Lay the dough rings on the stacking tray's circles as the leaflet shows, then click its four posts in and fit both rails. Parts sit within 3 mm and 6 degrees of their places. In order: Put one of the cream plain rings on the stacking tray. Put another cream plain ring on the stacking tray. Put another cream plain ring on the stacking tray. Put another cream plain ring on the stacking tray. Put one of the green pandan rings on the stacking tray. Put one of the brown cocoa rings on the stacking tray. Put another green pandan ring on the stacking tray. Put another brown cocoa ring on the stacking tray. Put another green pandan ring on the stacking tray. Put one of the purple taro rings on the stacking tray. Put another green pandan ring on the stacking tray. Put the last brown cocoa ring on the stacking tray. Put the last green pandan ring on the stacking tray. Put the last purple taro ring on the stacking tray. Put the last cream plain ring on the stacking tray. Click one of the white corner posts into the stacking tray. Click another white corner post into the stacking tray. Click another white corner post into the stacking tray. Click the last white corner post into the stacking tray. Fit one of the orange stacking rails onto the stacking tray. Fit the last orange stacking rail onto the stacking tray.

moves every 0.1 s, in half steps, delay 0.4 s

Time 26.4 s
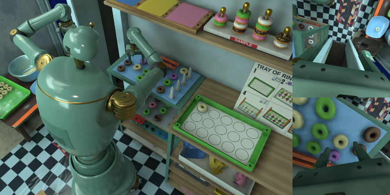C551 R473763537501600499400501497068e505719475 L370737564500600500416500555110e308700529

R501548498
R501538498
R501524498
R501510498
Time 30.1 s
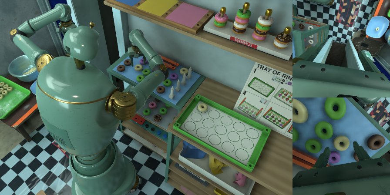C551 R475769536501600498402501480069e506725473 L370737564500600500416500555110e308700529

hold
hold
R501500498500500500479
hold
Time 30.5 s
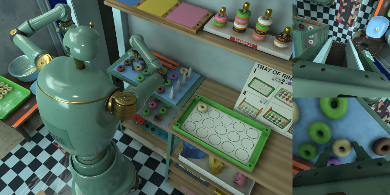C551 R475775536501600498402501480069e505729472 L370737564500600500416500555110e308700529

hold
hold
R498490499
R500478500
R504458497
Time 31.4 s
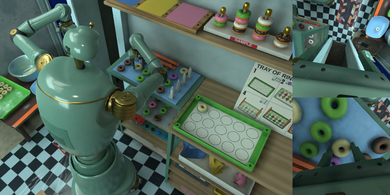C551 R476770536501600498402501480053e506726473 L370737564500600500416500555110e308700529

R508492493
hold
hold
hold
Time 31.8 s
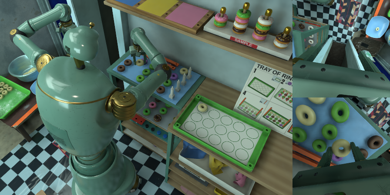C551 R479761533501600499402501480053e511719471 L370737564500600500416500555110e308700529

R512490488
R528478474
R549468453e550486460
R565464438e562482445
R575464432e565478434
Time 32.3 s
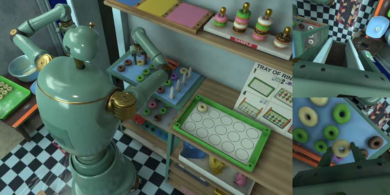C551 R479760532501600499402501480053e512718470 L370737564500600500416500555110e308700529

R579466429498502499500e562478428
R580472430
R582478431
R581480428497502501500
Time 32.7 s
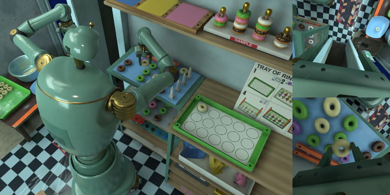C551 R489755524501600500402501480053e522716463 L370737564501600500416501555110e308700529

R581482428e539494414
R581488428e532502415
R584494427e527504417
R584498427500502500500
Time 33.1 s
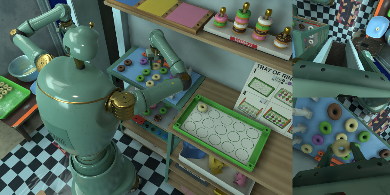C551 R509748507501600499402501481053e536711441 L370737564501600500416501555110e308700529

R581500428
R580498427
R580498427498502499500
R580500430
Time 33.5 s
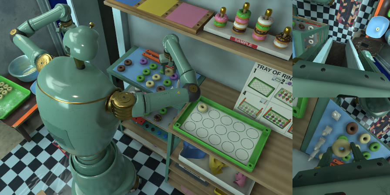C551 R527746492501600499402501482053e542712423 L370737564501600500416501555110e308700529

R582502431
R580500430e495506442
R581498428e494506448
R581502428499502497500
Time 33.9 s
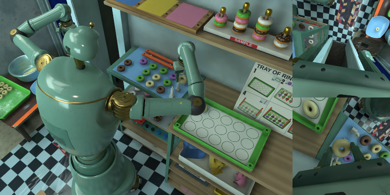C551 R544746476501600499401500483053e544712406 L370737564501600500416501555110e308700529

R583508429
R580518432500502500500
R573532436
R559554446
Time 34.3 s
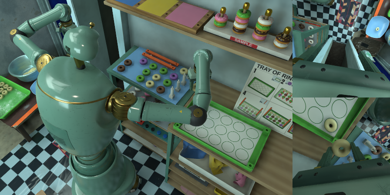C551 R560746463500600499401500483053e543713397 L370737564500600500416501555110e308700529

R542574463499502497500
R521588479
R506592492
R499570497
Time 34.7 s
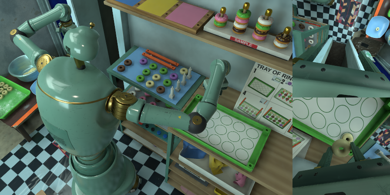C551 R579752446500600499401500484053e541714387 L370737564501600500416501555110e308700529

R498544499
R497520501
hold
hold
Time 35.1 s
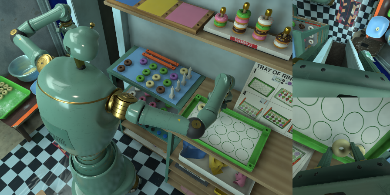C551 R583771442501600498401500485053e539718385 L370737564500600500416501555110e308700529

hold
R500498500
hold
R499500502
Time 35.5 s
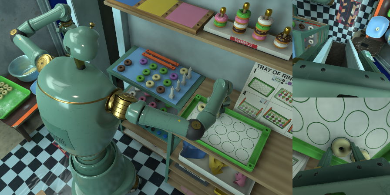C551 R583775442501600498401501485053e539719385 L370737564500600500416500555110e308700529

R499502502
R499504502500500500515
R499502502500500500511
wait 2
R501488498
R503470499
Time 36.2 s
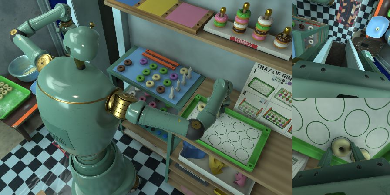C551 R583775443501600498401501485061e539719385 L370737564500600500416500555110e308700529

R497444501
R489418504
R473408514500500500504
R456412527
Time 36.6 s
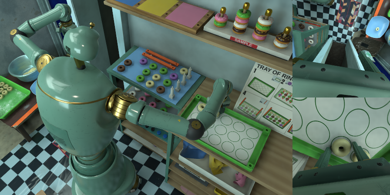C551 R583774443501600499401501485064e539719385 L370737564500600500416500555110e308700529

R440430542
R424450552
R412468558
R410482558499502502500
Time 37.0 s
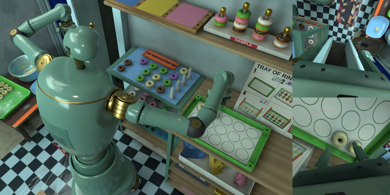C551 R579756445501600499401501485068e540714386 L370737564500600500416500555110e308700529

R409492560
R405500559
R404504556
R405504554
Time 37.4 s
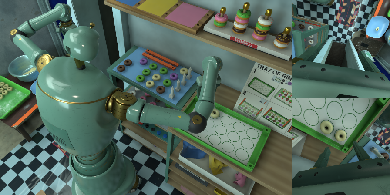C551 R563746456502600499401502485068e542713392 L370737564500600500416500555110e308700529

R407508555502502501500
R409516554
R409520554e496516572
R409522554
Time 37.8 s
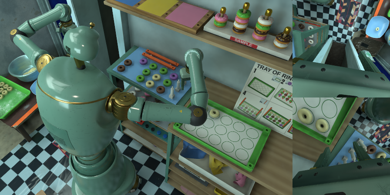C551 R543746469502600498401501486068e544712403 L370737564500600500416500555110e308700529

R409526556
R411530555501502503500
R414536554e476526582
R414540554e470532581
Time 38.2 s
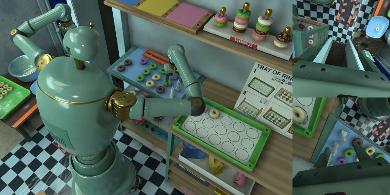C551 R523750481502600499401502487068e543714418 L370737564500600500416500555110e308700529

R425538546e469530569
R447528532e475522548
R467520517e482516527
Re493508510
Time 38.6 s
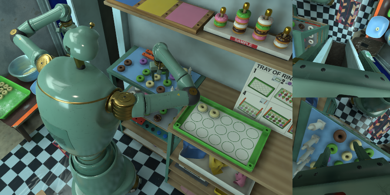C551 R504757493501600498401501488068e538719436 L370737564500600500416500555110e308700529

hold
R500498500500500500500
R500498500
hold
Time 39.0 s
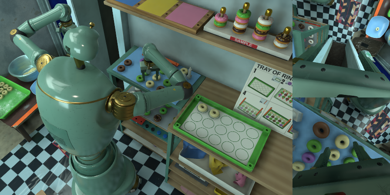C551 R494763499501600498401501488068e534722443 L370737564500600500416500555110e308700529

R500508500
R500522500
R500538500
R499550502
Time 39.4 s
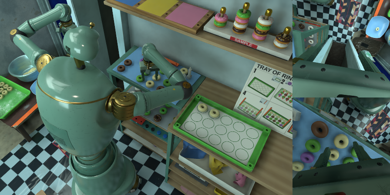C551 R494763499501600499401501488068e534722443 L370737564500600500416500555110e308700529

R499546502
R500532500e492532494
R499516497
R499506497
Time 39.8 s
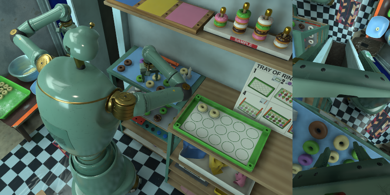C551 R494768499501600498401501488068e534726442 L370737564500600500416500555110e308700529

hold
hold
R500500500501500498480
hold
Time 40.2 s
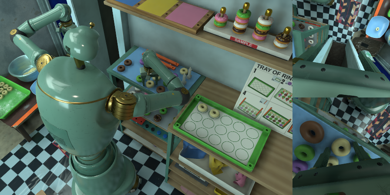C551 R494775500501600498401501488068e532732441 L370737564500600500416500555110e308700529

hold
hold
R500490500
R500476500500500500495
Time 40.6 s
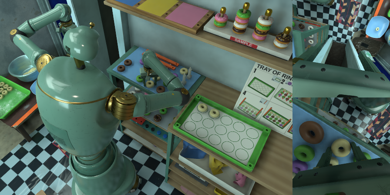C551 R494775500501600499401501488053e532732441 L370737564500600500416500555110e308700529

R504456497
R510434494
R516434490
R518454486
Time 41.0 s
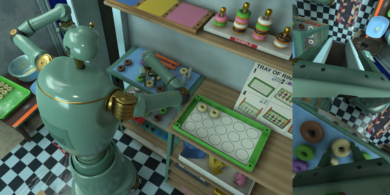C551 R494773500502600499401501488053e532731442 L370737564500600500416500555110e308700529

R515478487
hold
R503498499
R500498500
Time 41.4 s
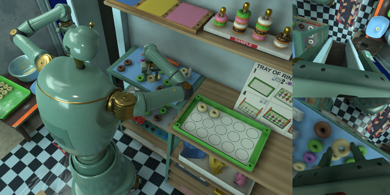C551 R497761498502600499401501488053e536720440 L370737564500600500416500555110e308700529

hold
hold
R511486492
R526470484e511486477
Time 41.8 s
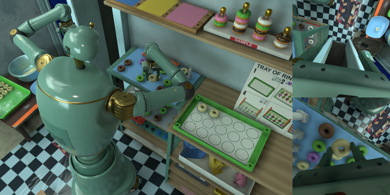C551 R498760497501600499401501488053e536720440 L370737564500600500416500555110e308700529

R544454468e520476459
R561446456e523466442
R575452450
R582464444
R585480443
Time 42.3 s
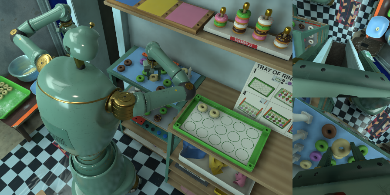C551 R502756495501600499401501488053e539716435 L370737564500600500416500555110e308700529

R587490444
R588496442498498499500e504508427
R588498442
R588500442
